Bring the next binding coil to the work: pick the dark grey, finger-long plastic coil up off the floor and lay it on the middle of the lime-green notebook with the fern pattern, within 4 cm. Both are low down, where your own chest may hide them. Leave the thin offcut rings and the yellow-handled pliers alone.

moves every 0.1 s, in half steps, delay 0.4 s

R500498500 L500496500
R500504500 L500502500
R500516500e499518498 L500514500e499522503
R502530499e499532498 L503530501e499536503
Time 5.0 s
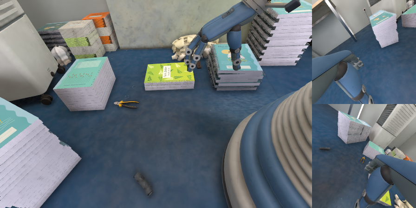C546 R551588387500600500401500516153t526483696i537667699m507668700r478668694e527434392 L471582195500600500599500484153t526517696i537333699m507332700r478331694e498410164

R502538499e498540501 L503536501e499544503
R502528499e498530501 L503528501
Re500518500
R501504502 L500502500
hold
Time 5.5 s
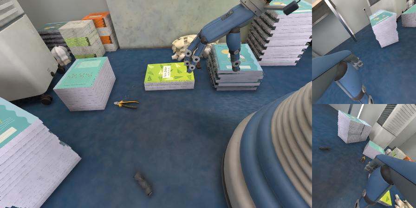C546 R551590387500600500401500516153t526483696i537667699m507668700r478668694e527436392 L470584195500600500599500484153t526517696i537333698m507332700r478331694e498413164

hold
hold
hold
R487498484500494500500t500504501i500496501m500496500r500496500
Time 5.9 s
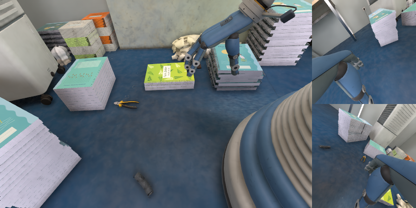C546 R551594387500600500401500516153t526483696i537667699m507668700r478668694e527440392 L471588195500600500599500484153t526517696i537333698m507332700r478331694e498416164

R474498466500488500500t500511502i500489501m500488500r500488500
R454498441501484502500i500487501m500488500r500488500
R440500423503482501500t500513500i500489500m500488500r500488500
R427502407503480501500t500510500i500489500m500488500r500488500
R420504397503480501500t500510500i500489500m500488500r500488500
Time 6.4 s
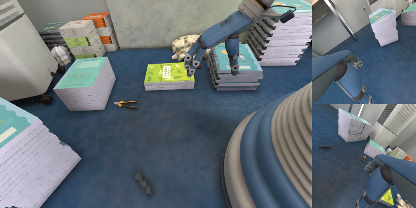C546 R550594386500600500401500515153t526485697i537664699m507665700r478666694e527440391 L471588195500600500599500484153t526517696i537333698m507332700r478331694e498416164

R415504393501478502500t500511500i500489500m500488500r500488500
R412506390501478502500t500511500i500489500m500488500r500488500
R415508391501476502500t500510500i500489500m500488500r500488500
R414512389501476502500t500509500i500489500m500488500r500488500
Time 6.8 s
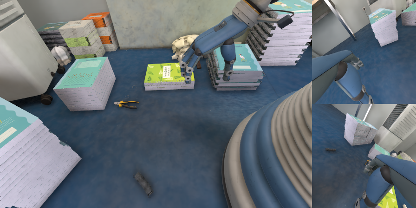C546 R540595374500600501400500505120t527501698i537647700m507648700r478648694e522437380 L471588195500600500599500484153t526517696i537333698m507332700r478331694e498416164

R415514391501476502500t500509500i500489500m500488500r500489500
R413516392501476502500t500509500i500495500m500495500r500495500
R415520391501476502500t500509500i500495500m500496500r500496500
R415522391501476502500t500503500i500496500
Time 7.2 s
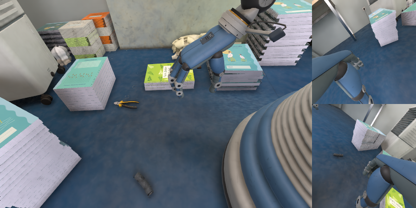C546 R526597357500600502400500492092t527514698i537632700m507633700r478633694e517433366 L471588195500600500599500484153t526517696i537333698m507332700r478331694e498416164

R417526392501476502500i500498500m500498500
R417528392500476504500t500503500i500498500e506516450
R418532394500476504500t500510499i500495499m500497499e509528470
R418536394500476504500t500502500i500499500m500499500
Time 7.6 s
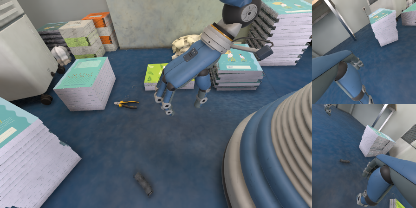C546 R512600339500600503402501479073t527525698i537624700m507624700r478624694e516431354 L471588195500600500599500484153t526517696i537333698m507332700r478331694e498416164

R418542398500478504500i500502500e517548480
R420548397500478504500m500501500e523562488
R424556404500478504500m500501500e530576484
R425562408498478505500e539588475
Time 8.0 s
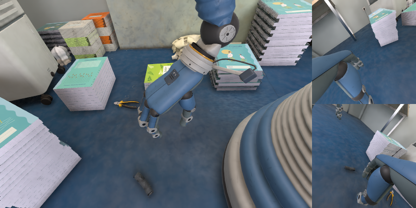C546 R499606322500600504406501466063t527531698i537619699m507621699r478623694e516434346 L471588195500600500599500484153t526517696i537333698m507332700r478331694e498416164

R434564419498480505500e547596473
R444564430497480506500e554600479
R459554447497482508500e554594490
R471544465497484508500
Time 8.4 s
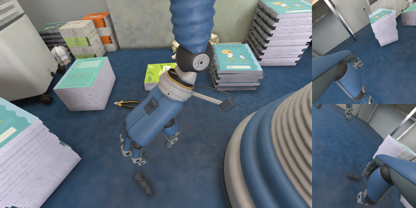C546 R485615306500600505411503454068t526527698i537622700m507622699r478623694e520443342 L471588195500600500599500484153t526517696i537333698m507332700r478331694e498416164

R485528483
hold
hold
hold
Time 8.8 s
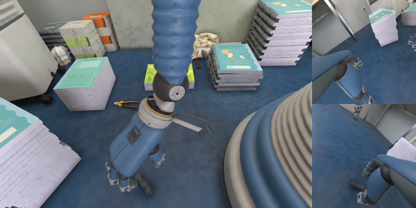C546 R476625294500600505418503444069t526527698i537622700m507622699r478623694e528457338 L471588195500600500599500484153t526517696i537333698m507332700r478331694e498416164

R501498502499500503500
hold
hold
R502510499t500506500i500495500m500495500r500495500
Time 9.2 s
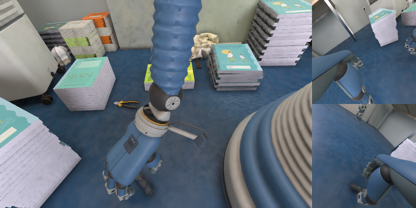C546 R475628293498600504419501441069t526527698i537622700m507622699r478623694e530460339 L471588195500600500599500484153t526517696i537333698m507332700r478331694e498416164

R502526499
R502544499t500506500i500495500m500495500r500495500
R502554499t500500499i500499500m500501500r500496500
R500552500t500504499i500498500m500499500
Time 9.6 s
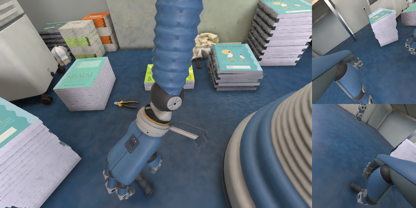C546 R474629293497600504419500441067t527528698i537621700m507621699r478622694e530461339 L471588195500600500599500484153t526517696i537333698m507332700r478331694e498416164

R503544501t500503500i500496500m500497500r500497500
R502532504i500495500m500495500r500495500
R503522505t500503500i500495500m500495500r500495500
R501512506t500504500i500495500m500495500r500495500
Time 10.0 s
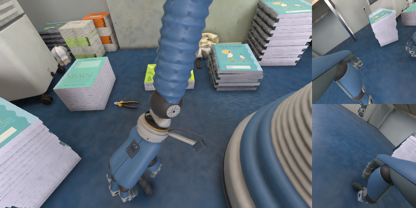C546 R474636292499600505420502441058t527533698i537617700m507618699r478616694e536469339 L471588195500600500599500484153t526517696i537333698m507332700r478331694e498416164

R502506504t500504500i500495500m500495500r500495500
Rt500504500i500495500m500495500r500495500
R503498501t499504500i500495500m500495500r500495500
R505500502t499504500i500495500m500495500r500495500
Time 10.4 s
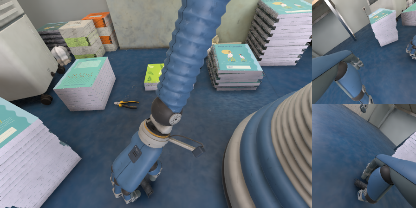C546 R474642293498600505419501441047t527538698i537610700m507612699r478610694e547481338 L471588195500600500599500484153t526517696i537333698m507332700r478331694e498416164

Rt500504500i500494500m500495500r500495500
R506502503t500504500i500494500m500495500r500495500
Rt500505500i500494500m500495500r500495500
Rt500505500i500493499m500495500r500495500
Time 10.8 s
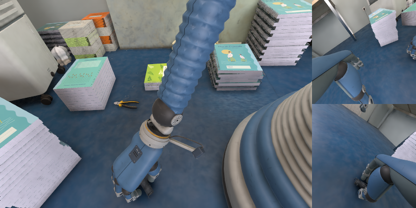C546 R474642293497600504419500441037t527542698i537606700m507606699r478605694e549483338 L471588195500600500599500484153t526517696i537333698m507332700r478331694e498416164

Rt500505500i500492499m500495500r500495500
Rt500505500i500492499m500495500r500495500
R514500506t499500500i500492499m500499500r500495500
R514498506t500503499i500496498e492496511
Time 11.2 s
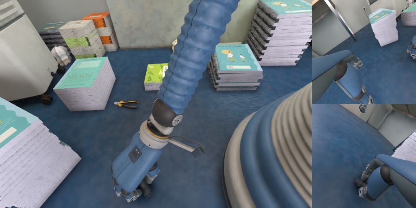C546 R473642292496600503419499441025t527548698i537601701m507599699r478597694e551484338 L471588195500600500599500484153t526517696i537333698m507332700r478331694e498416164

R514494506t500507498i500494498m500499499
R513486504t501511497i499492497m500497498e472478524
R510472502t501511498r500499499e455462530
R505450502
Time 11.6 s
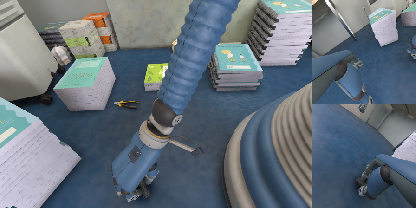C546 R473642292496600503419499441022t527549698i537599701m507597700r478592694e550484338 L471588195500600500599500484153t526517696i537333698m507332700r478331694e498416164

R503432505t501511497m500497499
R505420513
R507418521
R508426525
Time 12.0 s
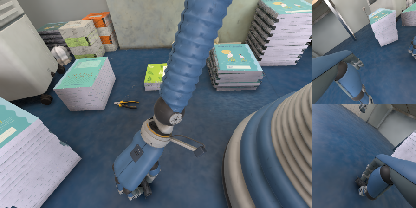C546 R474640293496600504419499442020t526551698i537598700m507596699r478591693e544479342 L471588195500600500599500484153t526517696i537333698m507332700r478331694e498416164

R508440525e458436535
R505462518e477466530
hold
R501490502
